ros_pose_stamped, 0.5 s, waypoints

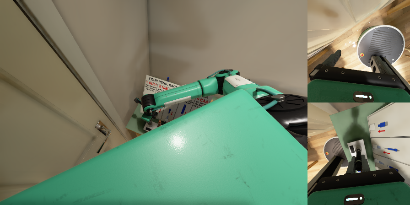R 396 -142 926, 0 0 -100, 60 -80 0, 17. L 130 289 706, 0 0 -100, 0 -100 0, 110. Base. Head -26 60. Camera 112 -29 1673, 45 -22 -87, -43 -90 0
right_pose: {position: {x: 0.3962, y: -0.1416, z: 0.9263}, orientation: {x: 0.949, y: 0.316, z: -0.001, w: 0.002}}
right_gripper: {position: 0.0174}
left_pose: {position: {x: 0.1303, y: 0.2893, z: 0.7059}, orientation: {x: 1.000, y: 0.000, z: 0.001, w: 0.000}}
left_gripper: {position: 0.1100}
base: {forward: 0.0000, left: 0.0000, turn_left: 0.000}
head: {pan: -0.450, tilt: 1.050}

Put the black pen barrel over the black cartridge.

right_pose: {position: {x: 0.3969, y: -0.1407, z: 0.9236}, orientation: {x: 0.991, y: 0.133, z: -0.001, w: 0.004}}
right_gripper: {position: 0.0000}
base: {forward: -0.0001, left: 0.0000, turn_left: 0.000}
